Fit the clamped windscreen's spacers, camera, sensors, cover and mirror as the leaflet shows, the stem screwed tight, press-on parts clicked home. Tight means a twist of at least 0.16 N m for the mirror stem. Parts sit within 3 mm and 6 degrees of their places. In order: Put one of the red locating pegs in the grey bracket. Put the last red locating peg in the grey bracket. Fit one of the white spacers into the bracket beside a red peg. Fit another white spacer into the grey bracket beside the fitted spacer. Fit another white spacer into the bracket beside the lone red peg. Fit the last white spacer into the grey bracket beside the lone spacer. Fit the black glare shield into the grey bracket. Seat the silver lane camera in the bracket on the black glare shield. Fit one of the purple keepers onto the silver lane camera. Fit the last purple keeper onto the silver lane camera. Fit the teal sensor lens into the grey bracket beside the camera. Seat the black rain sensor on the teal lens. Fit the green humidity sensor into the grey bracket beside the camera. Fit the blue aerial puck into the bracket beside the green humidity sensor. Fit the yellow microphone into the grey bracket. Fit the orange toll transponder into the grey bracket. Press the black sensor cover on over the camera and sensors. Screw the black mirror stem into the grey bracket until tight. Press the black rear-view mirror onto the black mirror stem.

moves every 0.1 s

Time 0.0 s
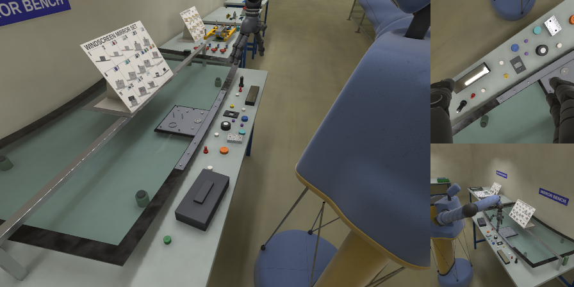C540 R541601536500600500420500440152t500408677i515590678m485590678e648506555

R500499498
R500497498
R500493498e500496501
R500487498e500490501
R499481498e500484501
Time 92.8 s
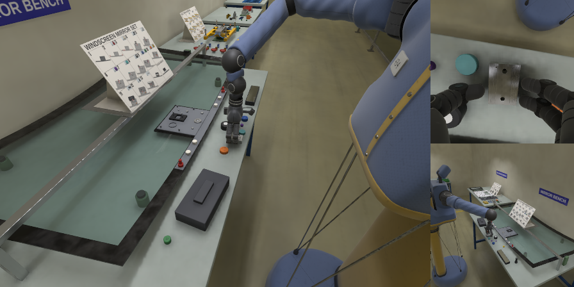C540 R523673470500600500482500402055t500461663i515539666m485539666e584542546

R501504499
R500504499
R500505499
hold
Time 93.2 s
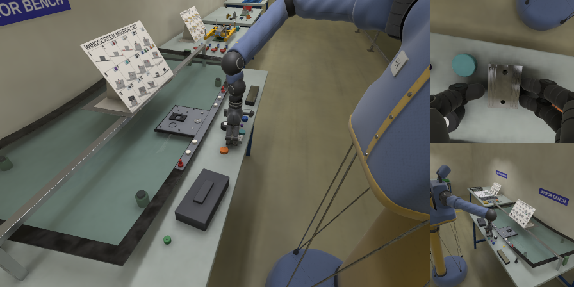C540 R523676470500600500482500402055t500461663i515539666m485538666e583543546

hold
hold
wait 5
Rt500504497i500495494m500495494
Rt500506496
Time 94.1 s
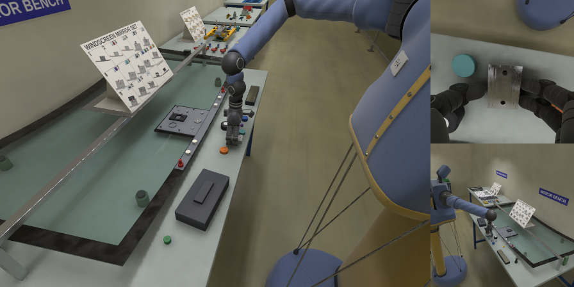C540 R523676470500600500482500402049t500464662i515535663m485535663e584543546

Ri500496495m500496495
Rt500501499i500501500m500496499
Rt500498503i500499500m500499500
Rt500502502i500496500m500497500
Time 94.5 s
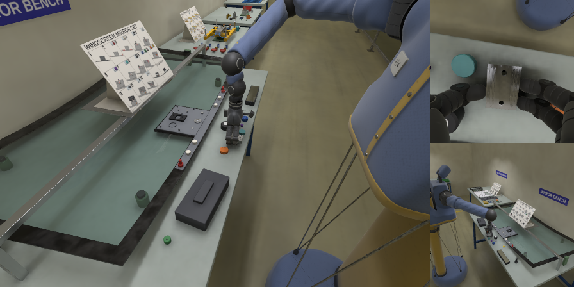C540 R523676470500600500482500402047t500464661i515534661m485533661e583543546

Rt500507500i500493498m500495499
Rt500508498m500495498
Rt500508495i500492496m500493497
Rt500508493i500492497
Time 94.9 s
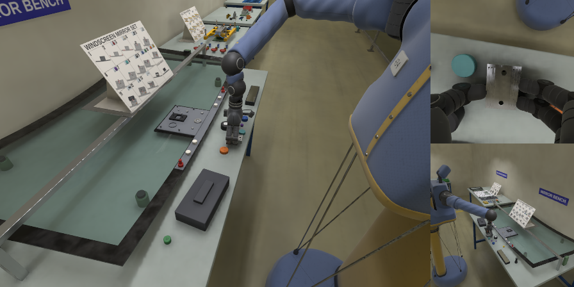C540 R523676470500600500482500402043t500466661i515532660m485531660e583543546

Rt500511493i500490497m500491498
hold
Rt500510496
R500495499
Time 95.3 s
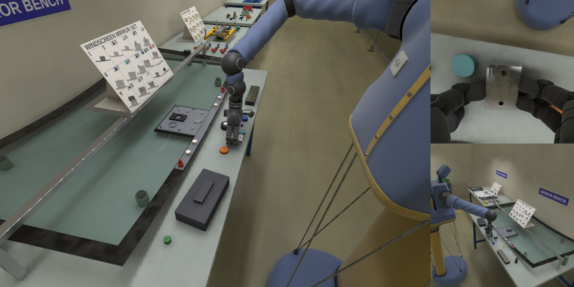C540 R523676470500600500482500402042t500466659i515532660m485531660e583543546

R498487500500501501500
R492478503
R479474510500501500500
R466474516500502499500
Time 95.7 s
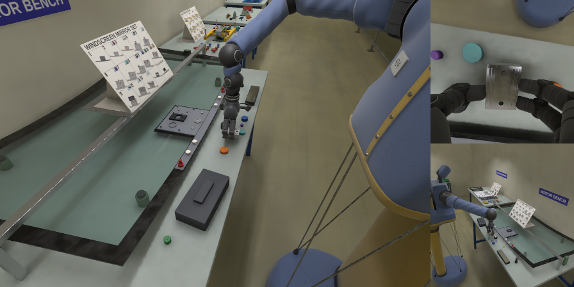C540 R516668473499600500480500402042t500466659i515532660m485531660e584540547

R457478519e487488496
R455482521501502500500e484490494
R454485521e482491493
R454486521500502500500e481493492
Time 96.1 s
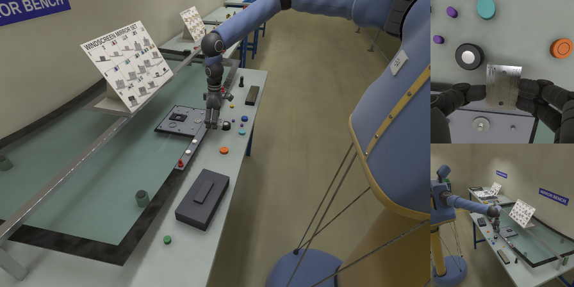C540 R497661482500600500478500402042t500466659i515532660m485531660e578535544

R454487521500502500500e480496491
R454487522501502501500e478496490
R453488522501502501500e476496488
R454489522e475496487
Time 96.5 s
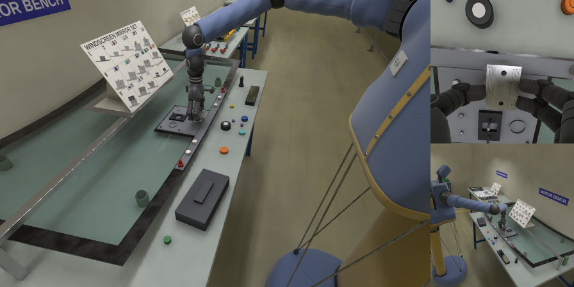C540 R477657492500600499475499403042t500466659i515532660m485531660e568533540

R454490521501502501500e473498486
R454492521501502501500e472500484
R456491520501502501500e472499483
R461493518
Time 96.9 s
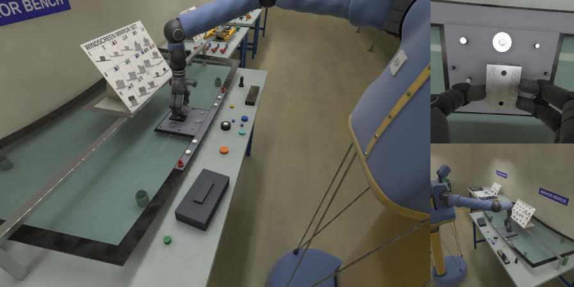C540 R458654502500600499472500404042t500466659i515532660m485531660e557531534

R473501512501501501500
R484503508
R494503503
R499500500
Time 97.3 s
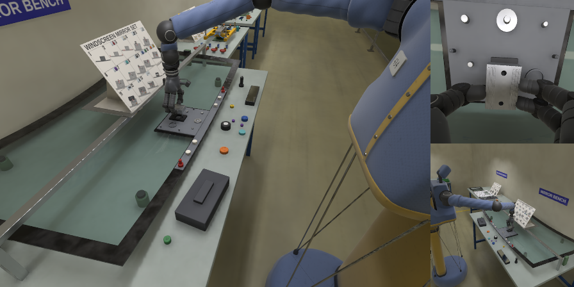C540 R452656505500600500472500404042t500466659i515532660m485531660e552532530

hold
hold
R501498498
hold
